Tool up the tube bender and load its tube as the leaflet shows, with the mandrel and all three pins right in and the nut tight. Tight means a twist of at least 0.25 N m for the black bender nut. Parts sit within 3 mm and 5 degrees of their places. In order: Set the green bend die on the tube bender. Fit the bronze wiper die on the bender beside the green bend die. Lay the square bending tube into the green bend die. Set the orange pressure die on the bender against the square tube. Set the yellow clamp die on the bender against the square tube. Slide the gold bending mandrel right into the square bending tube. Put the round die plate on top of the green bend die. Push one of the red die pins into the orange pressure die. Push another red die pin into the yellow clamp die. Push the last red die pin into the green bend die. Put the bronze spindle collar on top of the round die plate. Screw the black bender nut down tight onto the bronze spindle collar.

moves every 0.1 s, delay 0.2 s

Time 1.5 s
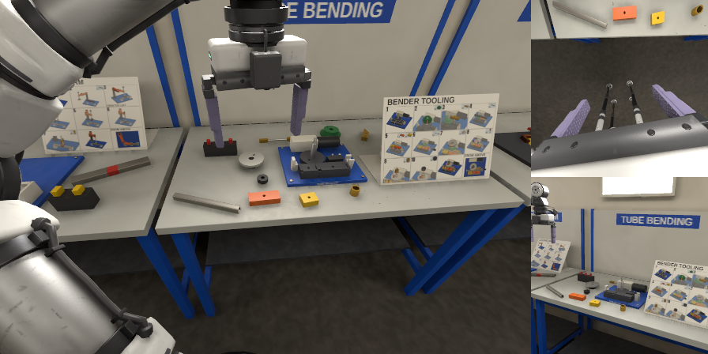C540 R495546326500600499595500530110e428530284 E483540

hold
B502498499
B508494497
B516489494
B525483492
B533477489
B539471486
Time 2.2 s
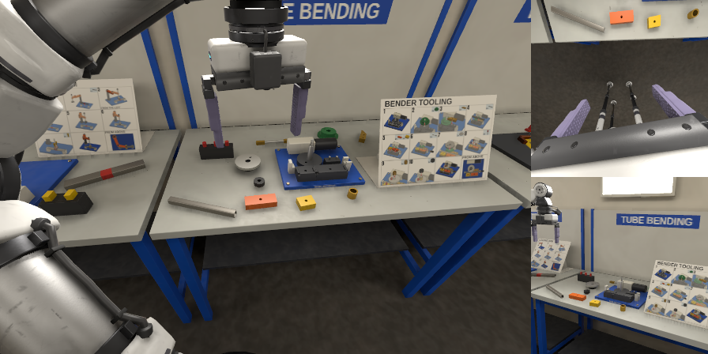C540 R495546326500600500595500530110e427530282 E483540

B544467484
B549464483
B553461482
B555459480
B556458480
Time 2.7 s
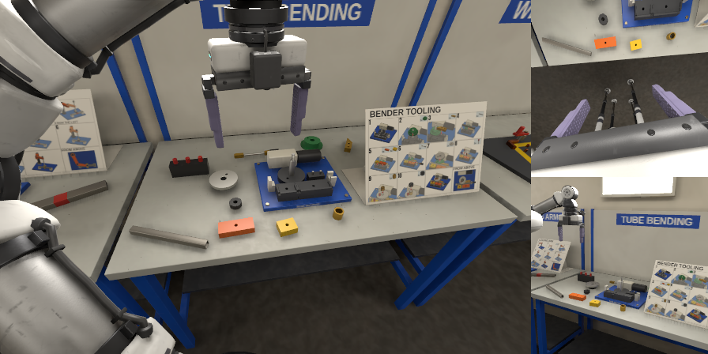C540 R495546326500600500595500530110e426531280 E483540

B556459480
B555460481
B552461481
B549464482
B544467484
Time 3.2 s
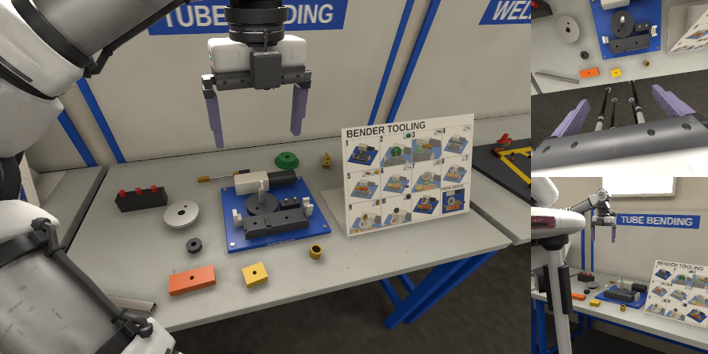C540 R495546326500600499595500530110e426530280 E483540

B539472486
B532477489
B525482491
B517488494
B509494497
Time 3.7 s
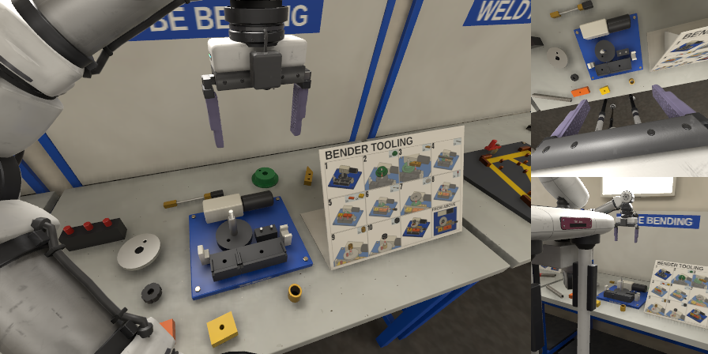C540 R495546326500600499595500530110e427530282 E483540

hold
hold
hold
hold
hold
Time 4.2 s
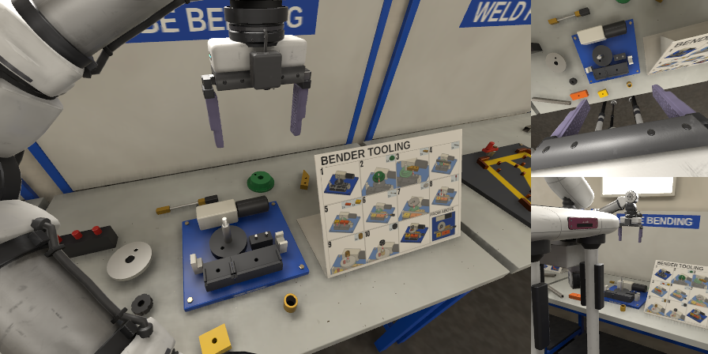C540 R495546326500600499595500530110e428530284 E483540

E508510
E526532
E545556
E553565
E543553
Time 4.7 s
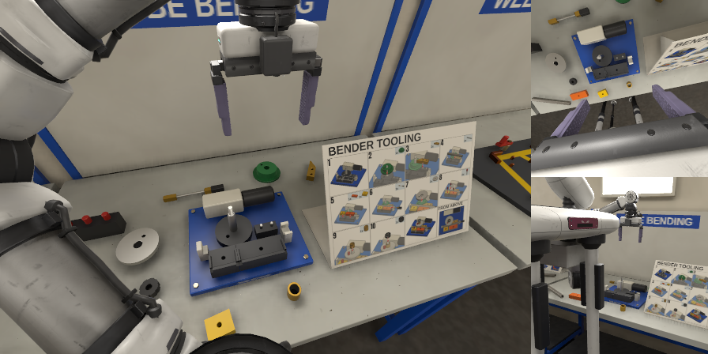C543 R500545327500600499597500525110e431529288 E486543

hold
hold
hold
hold
hold
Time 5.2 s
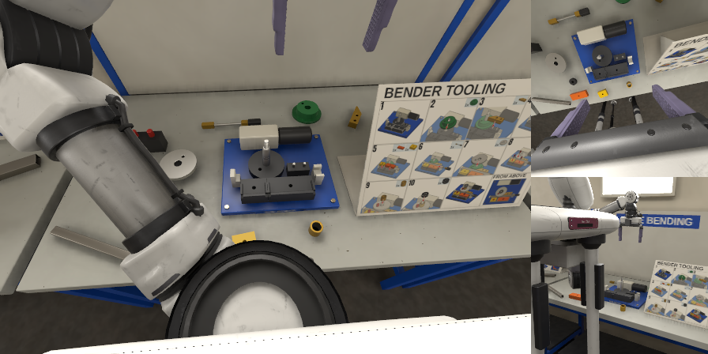C556 R517540327500600499600500508110e442525301 E496556

hold
R503507512500501500482
R505516526500502500500
R508525540500502500500
R510530549500503500500
R512532554501504500500e516516525
R512534555501504500500e517516524
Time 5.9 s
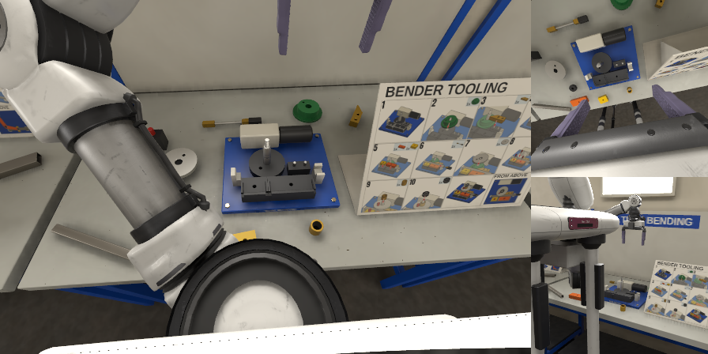C556 R519546337500600499600500505107e445528307 E496556

R512534555501503500500
R512535555501504500500
R512537554501504500500
R511539553501504500500
R511541550501504500500
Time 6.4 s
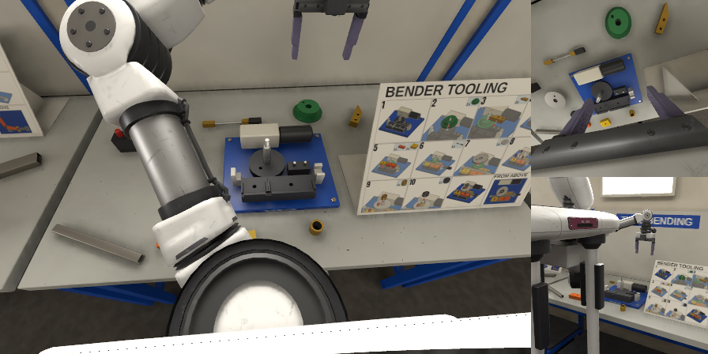C556 R525564366500600499600500498092e455538320 E496556

R510544546501504500500
R508544540501504500500
R506543533
R506542526
R505542522
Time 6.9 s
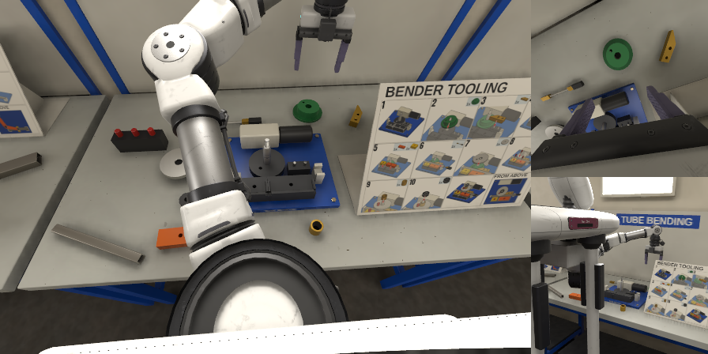C556 R530586390499600499600501491092e467550331 E496556

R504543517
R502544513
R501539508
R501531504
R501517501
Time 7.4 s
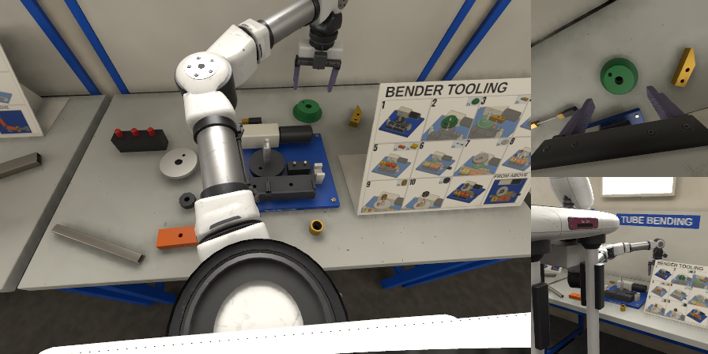C556 R533609401499600499600500490092e472561336 E496556

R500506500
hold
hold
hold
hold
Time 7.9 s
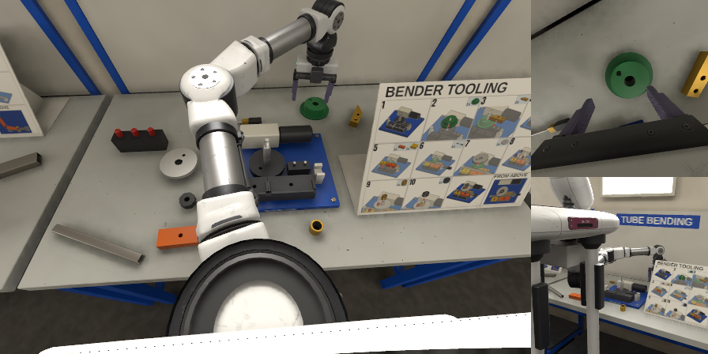C556 R533618402500600499600500490092e472566336 E496556

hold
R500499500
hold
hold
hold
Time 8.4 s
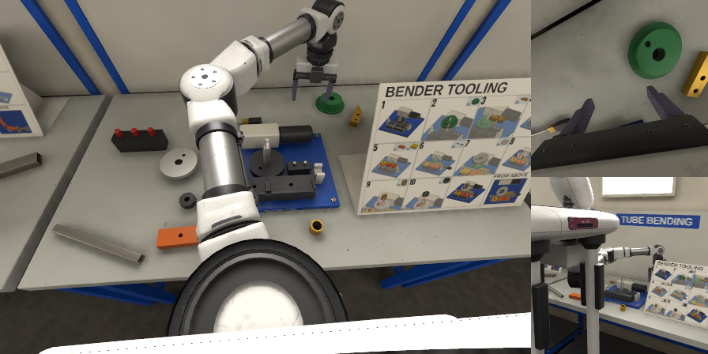C556 R533617402500600500600500490092e472566336 E496556

R510501505
R522503510
R531504514
R534505517
R534505517501500500500
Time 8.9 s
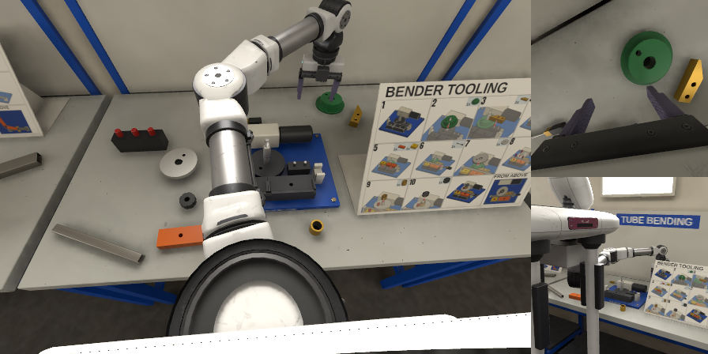C556 R539618405500600499600500490092e477566338 E496556

R532506515
R522511511
R511516506
R502519503
R500518501
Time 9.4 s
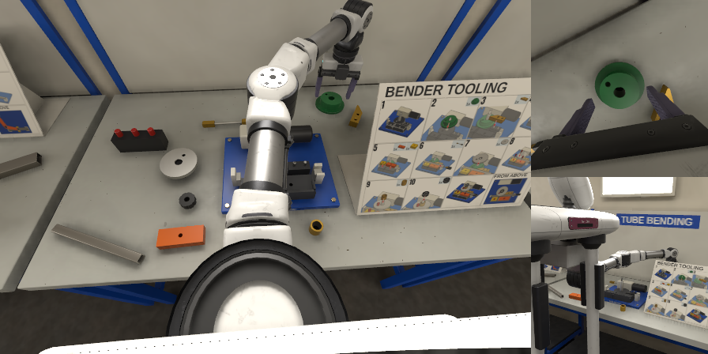C556 R554622412500600500600500490092e500568340 E496556

R500511500
hold
hold
R500500500500500499466
hold
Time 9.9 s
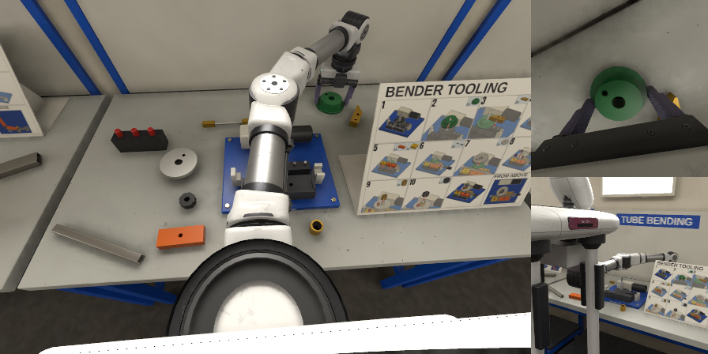C556 R554628413500600500600500490092e501571340 E496556

hold
hold
hold
hold
hold
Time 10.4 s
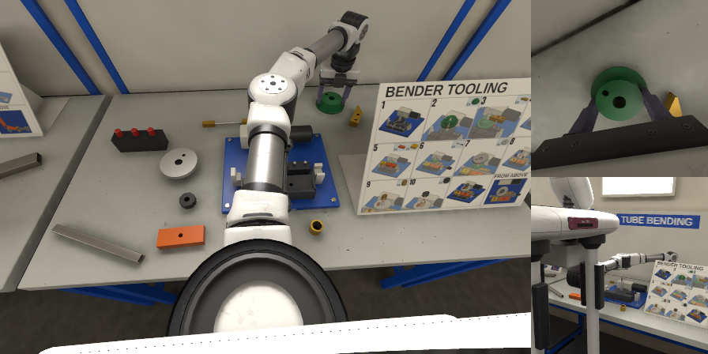C556 R554628413500600500600500490072e500572340 E496556

hold
R500488499
R498476497500499500500
R491462488501493500500
R482454477501485500500
R471459465500474500500
R465468457500466500500
R461476452500463500500
